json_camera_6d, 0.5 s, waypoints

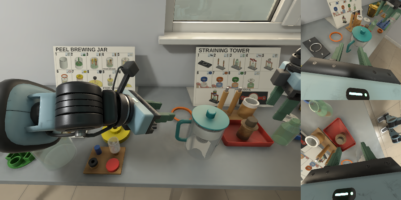R 366 24 400, 0 79 61, -36 57 -74, 60. L 35 29 368, 72 8 69, 57 50 -65, 44. Base. Camera 469, 0 -80 -61
{"right": {"position": [0.366, 0.024, 0.400], "rotation": [0.933, 0.218, -0.287, -0.360, 0.571, -0.738], "gripper": 0.060}, "left": {"position": [0.035, 0.029, 0.368], "rotation": [0.394, -0.864, -0.313, 0.570, 0.497, -0.655], "gripper": 0.044}, "base": [0.000, 0.000, 0.000]}

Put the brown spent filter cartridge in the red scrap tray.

{"right": {"position": [0.363, 0.027, 0.386], "rotation": [0.933, 0.219, -0.287, -0.361, 0.568, -0.740], "gripper": 0.060}, "left": {"position": [0.035, 0.030, 0.368], "rotation": [0.394, -0.865, -0.312, 0.571, 0.496, -0.654], "gripper": 0.044}, "base": [0.000, 0.000, 0.000]}
